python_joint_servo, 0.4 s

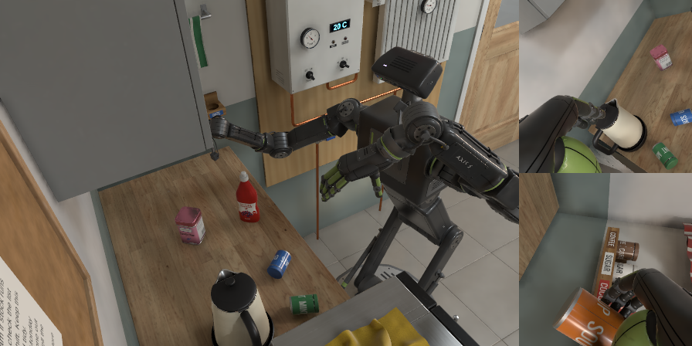R joints 47 40 -3 83 -23 -84 -17, 518 -642 1148, -26 -82 -51, 91 -39 16, 47, tips 16 13 124, 22 75 126, 4 76 125, -12 76 121, -28 71 109. L joints 131 45 -83 78 114 -89 2, 470 202 1386, 4 -5 -100, -75 66 -7, 96, tips 15 12 123, 21 -106 124, 4 -106 125, -13 -107 122, -28 -104 102. Torso joints 466. Base. Camera 977 678 2002, -39 -68 -62, -82 56 -9
right.servo_j([0.816, 0.701, -0.053, 1.446, -0.397, -1.473, -0.301])
right.gripper.move(0.047)
right.move_thumb(0.016, 0.013, 0.124)
right.move_index(0.022, 0.075, 0.126)
right.move_middle(0.004, 0.076, 0.125)
right.move_ring(-0.012, 0.076, 0.121)
right.move_little(-0.028, 0.071, 0.109)
left.servo_j([2.279, 0.791, -1.440, 1.354, 1.994, -1.554, 0.031])
left.gripper.move(0.096)
left.move_thumb(0.015, 0.012, 0.123)
left.move_index(0.021, -0.106, 0.124)
left.move_middle(0.004, -0.106, 0.125)
left.move_ring(-0.013, -0.107, 0.122)
left.move_little(-0.028, -0.104, 0.102)
torso.move(0.466)
base.move(0.000, 0.000, 0.000)

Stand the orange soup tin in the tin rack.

right.servo_j([0.767, 0.819, -0.088, 1.513, -0.332, -1.336, -0.467])
right.gripper.move(0.032)
right.move_thumb(0.016, 0.046, 0.116)
right.move_index(0.021, 0.056, 0.121)
right.move_middle(0.004, 0.066, 0.123)
right.move_ring(-0.012, 0.072, 0.121)
